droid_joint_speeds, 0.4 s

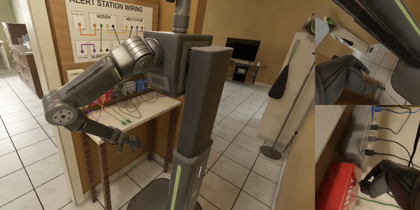R joints 82 6 -119 84 -123 68 32, 546 13 910, 61 41 -68, -13 -79 -59, 5, tips 12 26 104, 14 49 105, 6 38 52, -8 36 47, -18 35 43. L joints 36 55 -113 107 118 -13 -120, 153 124 755, 7 -27 -96, 43 88 -22, 17, tips 12 -19 104, 13 -60 105, 5 -37 62, -8 -33 56, -18 -33 50. Torso joints 828. Base. Camera -367 602 1386, 58 -69 -44, -74 -67 7

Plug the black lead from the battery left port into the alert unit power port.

[-0.02, -0.06, 0.04, -0.13, 0.10, 0.05, -0.02, 1.00, 0.001, 0.017, -0.009, 0.003, -0.022, -0.012, 0.000, 0.000, 0.000, 0.000, 0.000, 0.000, 0.000, 0.000, 0.000, 0.00, 0.00, 0.00, 0.00, 0.00, 0.00, 0.00, 0.79, 0.000, 0.000, 0.000, 0.000, 0.000, 0.000, 0.000, 0.000, 0.000, 0.000, 0.000, 0.000, 0.000, 0.000, 0.000, 0.000, 0.000, 0.000, 0.000]
